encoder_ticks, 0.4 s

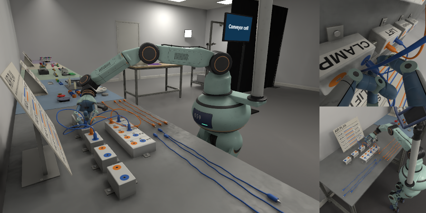R joints 26 70 46 62 79 -121, 662 -110 68, 30 79 -54, 20 50 84, 27, tips 0 29 103, 16 9 146, -16 8 146. Torso joints 286. Base. Camera 827 714 390, -53 -79 -30, -83 55 1
2349,2849,2573,2756,2941,667,27,0,29,103,16,9,146,-16,8,146,286,0,0,2048

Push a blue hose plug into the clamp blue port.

2356,2843,2566,2751,2953,676,26,0,28,103,16,9,146,-15,9,146,286,0,0,2048
